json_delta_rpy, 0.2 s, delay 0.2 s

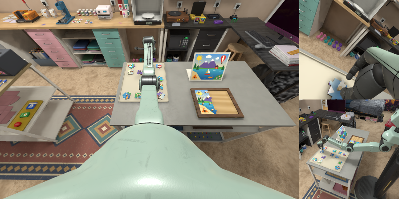R 919 -8 75, 0 0 -100, 99 -17 0, 11, tips 20 35 149, 21 78 150, 8 52 89, -14 48 79. Base. Head 0 57. Camera 100 -17 665, 54 1 -84, 0 -100 -1

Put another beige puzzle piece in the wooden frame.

{"arm": {"position": {"x": 0.2, "y": 0.0, "z": -2.1}}}
